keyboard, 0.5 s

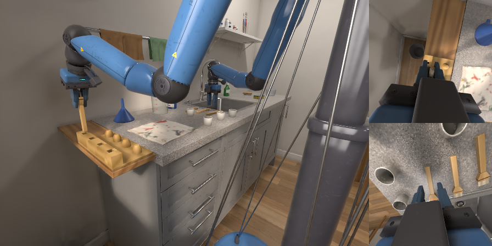R 177 219 1089, 0 100 0, -67 0 75, 35. L -380 127 619, -31 91 28, 67 0 74, 17. Base. Camera 1199, 0 31 95, 100 -1 0

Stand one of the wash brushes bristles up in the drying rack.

L> a2 f3 x17
